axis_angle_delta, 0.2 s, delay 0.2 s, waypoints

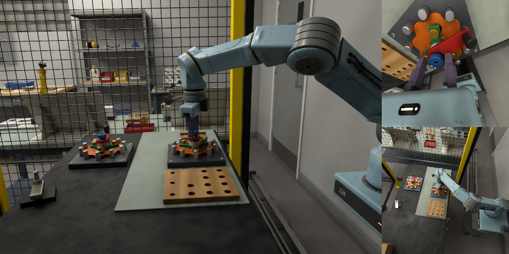R 631 -120 84, 0 0 -100, -35 -94 0, 38. Base. Camera 683 694 318, -5 -96 -27, -100 6 -3

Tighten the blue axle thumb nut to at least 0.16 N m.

position: 0.4 -0.1 0.0; rotation: 0.00 0.00 1.00 16.5
base: 0.0 0.0 0.0
